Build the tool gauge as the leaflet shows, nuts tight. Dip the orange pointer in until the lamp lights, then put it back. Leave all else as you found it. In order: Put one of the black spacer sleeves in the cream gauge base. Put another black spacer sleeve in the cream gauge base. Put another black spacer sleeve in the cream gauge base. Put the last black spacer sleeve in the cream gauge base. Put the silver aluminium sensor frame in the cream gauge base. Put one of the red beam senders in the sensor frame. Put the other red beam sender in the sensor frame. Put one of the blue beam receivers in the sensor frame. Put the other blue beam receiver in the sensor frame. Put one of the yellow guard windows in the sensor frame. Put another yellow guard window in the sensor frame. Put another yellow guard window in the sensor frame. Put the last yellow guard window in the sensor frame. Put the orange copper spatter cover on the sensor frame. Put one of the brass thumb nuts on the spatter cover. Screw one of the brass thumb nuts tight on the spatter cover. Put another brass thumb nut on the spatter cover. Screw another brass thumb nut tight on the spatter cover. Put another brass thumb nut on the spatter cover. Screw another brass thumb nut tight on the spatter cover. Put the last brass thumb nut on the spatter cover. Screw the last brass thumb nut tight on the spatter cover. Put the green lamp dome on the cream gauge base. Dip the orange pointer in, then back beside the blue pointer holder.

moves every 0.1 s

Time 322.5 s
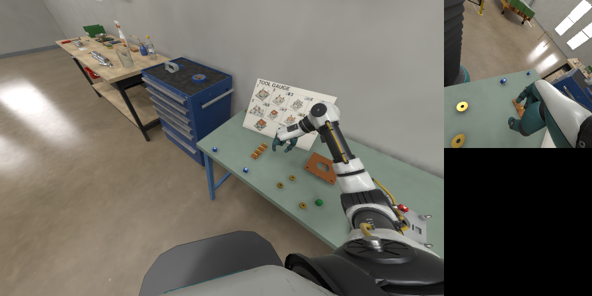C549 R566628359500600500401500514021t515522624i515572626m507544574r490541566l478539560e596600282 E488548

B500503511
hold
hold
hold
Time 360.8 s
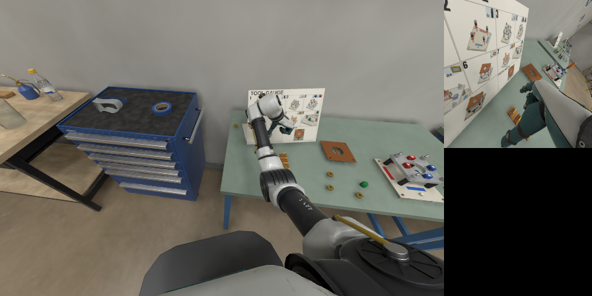C549 R571628386501600500597499523071t515488623i515605623m507543574r490540566l478539559e543607304 E488548

hold
hold
hold
hold
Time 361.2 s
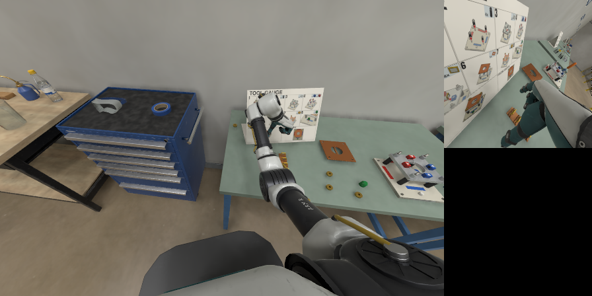C549 R570629387500600500597500523071t515488623i515605623m507543574r490540566l478539559e541607304 E488548

hold
hold
hold
hold
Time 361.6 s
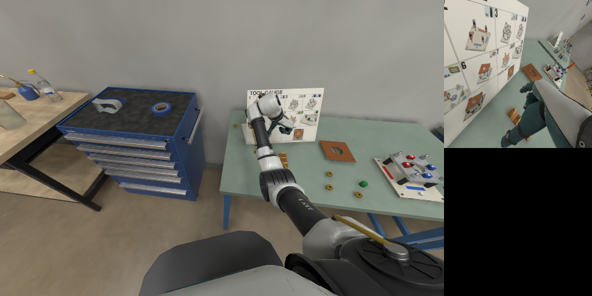C549 R570629387500600500597500523071t515488623i515605623m507543574r490540566l478539559e541607304 E488548

hold
hold
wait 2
R504503496500504500500t500515501i500484500
R509510492500508500500t500516500i500482497
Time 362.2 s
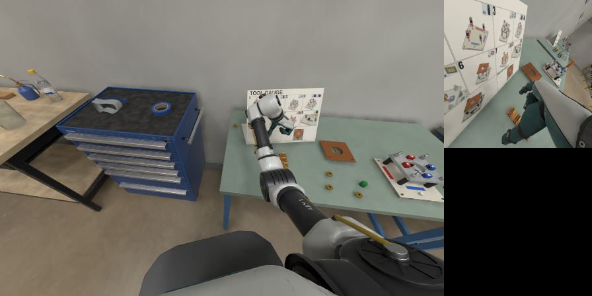C549 R571630386500600500598500520057t515496624i515595624m507543574r490540566l478539559e542607304 E488548

R515517488500513500500t500514497i500484492
R518521485500516500500t500509492i501487484
R520522484500518500500t501512484i501490487
R520522485500517500500t500510486i500497493
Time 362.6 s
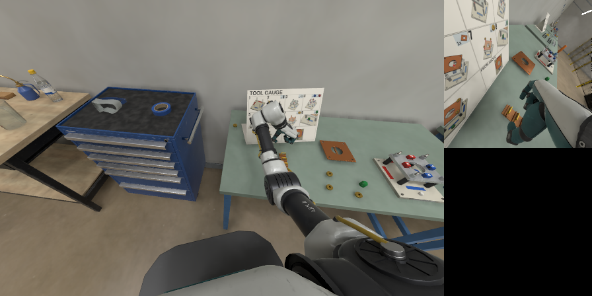C549 R579639380500600500600500498032t517513612i516577608m507543574r490540566l478539559e545609302 E488548

R517520487500515500500t500504492i500499499
R513519489500512500500t499499501i500498499
R507515493500507500500t500502502i501494499m500500499r500500498l501500499
R502511497t500502499i500498499m499500500r500501500l501500500
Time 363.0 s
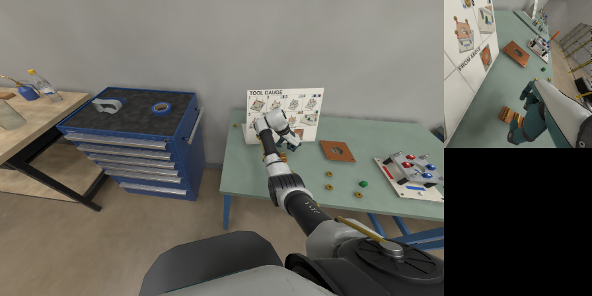C549 R583647377500600500599500484027t516516610i517574607m507543573r490540565l479539559e548610301 E488548

R499505499t500506497i500497499m500500498r500501499l500500499
Rt500501498i499503501m500500501r500500501l500500501
Rt500499499
hold
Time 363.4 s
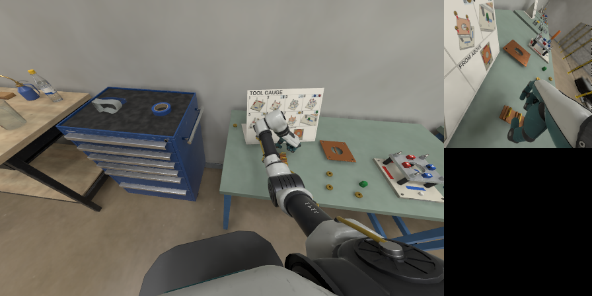C549 R583648377500600500599500484027t516518607i516576608m506543574r490540566l479539560e548610301 E488548

Ri500501500
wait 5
R500508498t500501500i500499500
R500518497t500504499i500496499m500500499r500500499l500500499
R499522497t501504500i501495500m500501500r499500500l500499500
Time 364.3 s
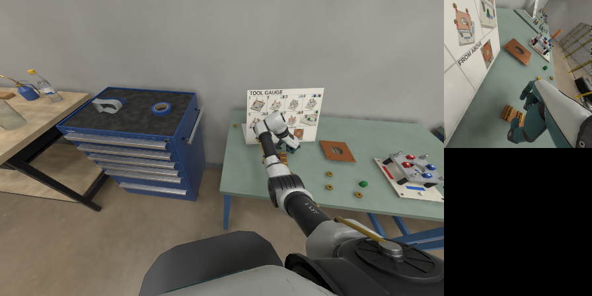C549 R583652377500600500599500484025t516519606i516575608m506543574r490540566l479539560e548610301 E488548

R499517499t500503499i500498499r500500499
R499513499t501506499i501495499m500500497r500501498l500500498
R499510499t500499500i500499500m500499500r500500501l501500500
Rt500501500i500496500m500500499r500500499l500501499
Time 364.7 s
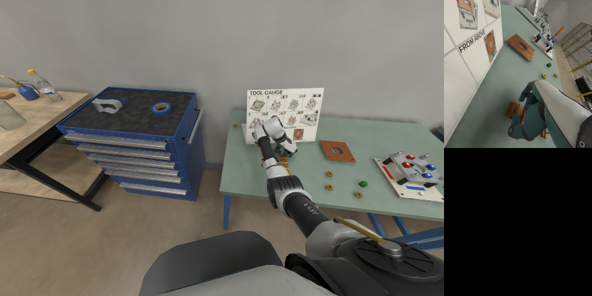C549 R583659377500600500599500484018t517524606i517570607m506543572r490540565l479539558e547611300 E488548

Rt500499501i500502501m500500502r500500501l500500501
Rr500500501
hold
hold
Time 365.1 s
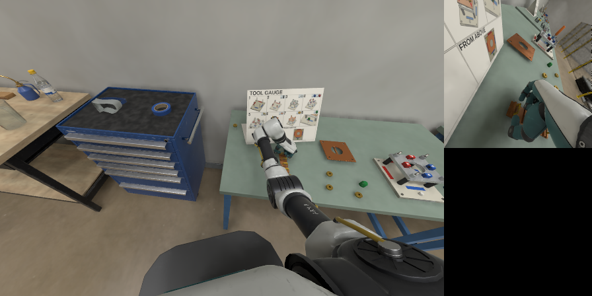C549 R583659377500600500599500484020t517523607i517572608m506543574r490540566l478539559e547611300 E488548

Rt501505500i500495500
hold
Ri500495500
Ri501495500
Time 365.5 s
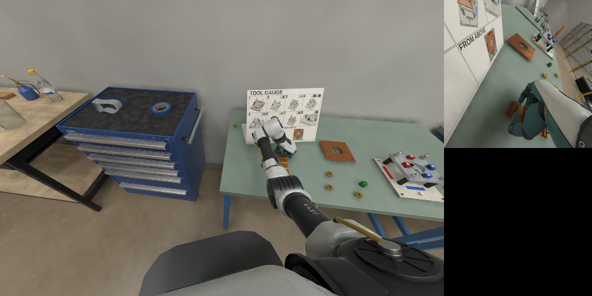C549 R583659377500600500599500484012t518527607i517566608m506543574r490540566l478539559e547611300 E488548

Rt500501500i501495500
Rt500502500i501495500
Rt500499499i500499499
Rt500502498i500498498m500500498r500500498l501500498
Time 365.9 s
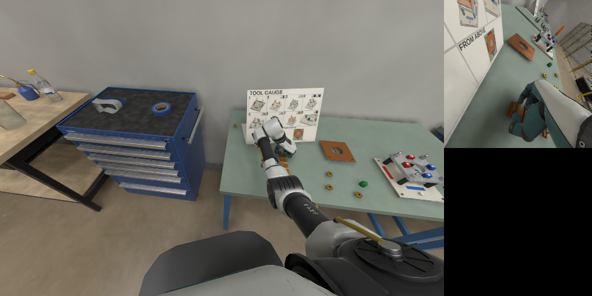C549 R583659377500600500599500484011t517527606i518563608m506543574r490540566l478539559e547611300 E488548

Rm500500497r500500497
Rt500503499i500497499m500500497r500500497l501500497
R500496498m500500497r500500497
R500491498m500500497r500500497l500500498
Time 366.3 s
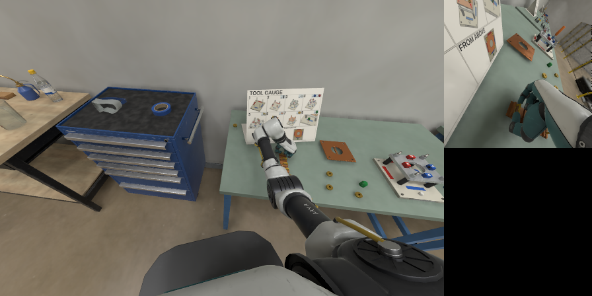C549 R583658377500600500599500484009t518529606i518563607m506543570r490540562l479539556e547611300 E488548

R499484499m500500497l500501498
R499477499
R504472500500499500500m500501498r500501498l500501499
R514470502500496500500
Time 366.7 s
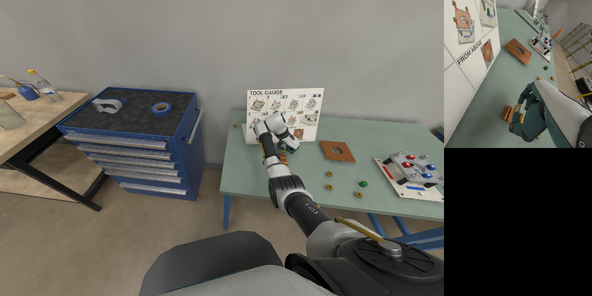C549 R585650377500600500599500485010t518529606i518563608m506544567r490541560l479540554e549610300 E488548

R522471504500493499500
R525473505500491500500
R524477505500491500500
R522479504500492500500
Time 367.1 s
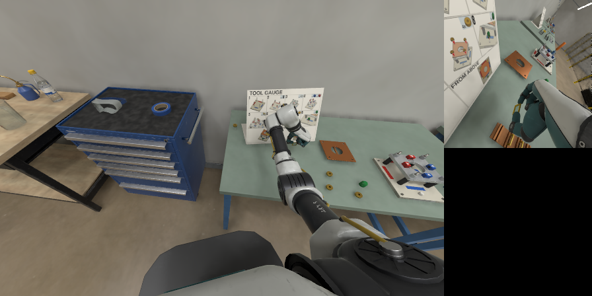C549 R594641379500600500600500495010t518529606i518563608m506544567r490541559l478540554e555608301 E488548

R517483503500493500500
R514485502501495499500
R511489501501496499500
R507492500500497500500
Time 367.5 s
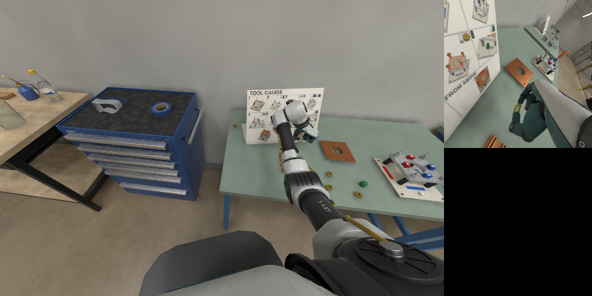C549 R600636380500600500600500504010t518529606i518563608m506545567r490541559l478540554e560606302 E488548

R504494500
hold
hold
hold
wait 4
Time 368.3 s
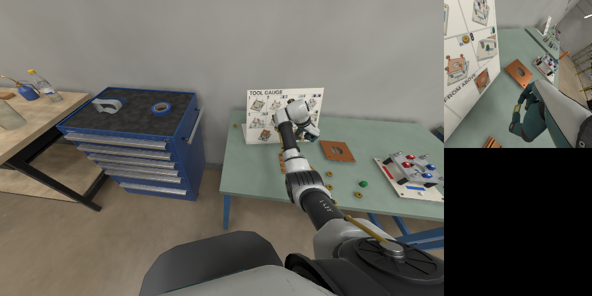C549 R601635381500600500600500505010t518529606i518563608m506545567r490541559l478540554e561606302 E488548

B501497497
B504488486
B507476471
B510464457
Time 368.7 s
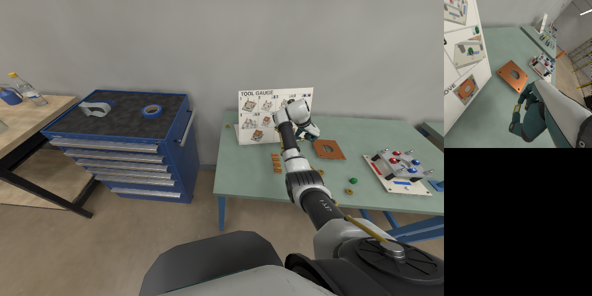C549 R603634381501600500600499505010t518529606i518563608m506544567r490541559l478540554e564606303 E488548

B513453446
B515446438
B515443434
B515443433
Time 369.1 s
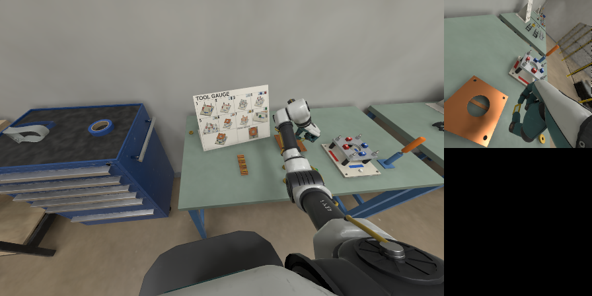C549 R602636380500600500600500505010t518529606i518563608m506544567r490541559l478540554e557605301 E488548

B514447437
B513452443
B510461454
B507473467
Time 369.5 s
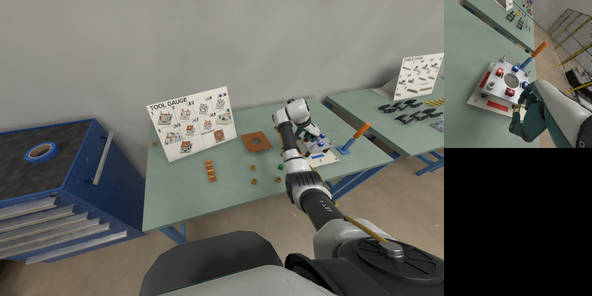C549 R600635380500600500600500505010t518529606i518563608m506544567r490541559l478540554e557606301 E488548

B504486482
hold
hold
hold
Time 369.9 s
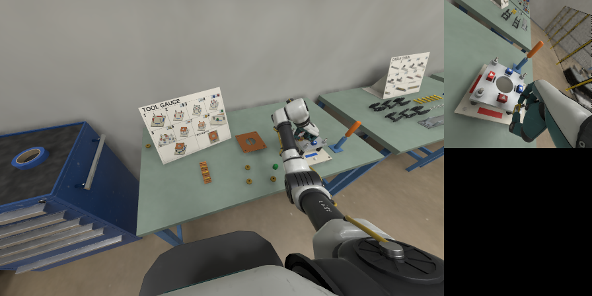C549 R600634380500600500600500505010t518529606i518563608m506544567r490541559l478540554e560606302 E488548

hold
hold
hold
hold
